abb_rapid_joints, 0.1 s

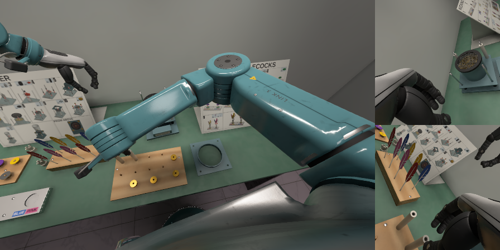R joints 96 -3 -99 103 47 -83 94, 423 120 124, 1 0 -100, 95 30 1, 26, tips 15 26 125, 21 68 125, 4 67 125. L joints 83 29 -44 69 76 -85 -24, 634 189 253, 0 0 -100, -59 80 0, 19, tips 15 -30 125, 21 -64 126, 4 -64 125. Torso joints 265. Base. Head -19 53. Camera 156 -24 532, 57 -20 -80, -33 -95 0
T_ROB_R: MoveAbsJ [95.8,-2.8,-99.3,103.0,46.8,-83.1,94.3], vmax, fine, tool0;
T_ROB_R: g_MoveTo 26.4;
T_ROB_R: Set_thumb [14.7,25.9,124.9];
T_ROB_R: Set_index [20.9,67.6,125.2];
T_ROB_R: Set_middle [3.9,67.0,125.4];
T_ROB_L: MoveAbsJ [83.5,29.1,-43.9,68.6,76.2,-84.7,-24.3], vmax, fine, tool0;
T_ROB_L: g_MoveTo 19.4;
T_ROB_L: Set_thumb [15.0,-29.8,124.5];
T_ROB_L: Set_index [21.2,-64.3,125.8];
T_ROB_L: Set_middle [3.7,-64.1,125.1];
Set_torso [265.2];
Set_base [0.0,0.0,0.0];
Set_head [-19.0,52.8];

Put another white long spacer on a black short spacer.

T_ROB_R: MoveAbsJ [93.1,-2.6,-99.2,102.5,44.4,-83.4,93.4], vmax, fine, tool0;
T_ROB_R: g_MoveTo 27.1;
T_ROB_R: Set_thumb [14.9,25.7,124.9];
T_ROB_R: Set_index [20.8,67.6,125.1];
T_ROB_L: MoveAbsJ [83.3,29.1,-43.9,68.3,76.1,-84.5,-24.4], vmax, fine, tool0;
T_ROB_L: g_MoveTo 19.5;
T_ROB_L: Set_thumb [15.0,-29.9,124.5];
T_ROB_L: Set_index [21.2,-64.7,125.8];
Set_torso [266.4];
Set_base [-0.1,-0.1,0.0];
Set_head [-18.8,52.8];
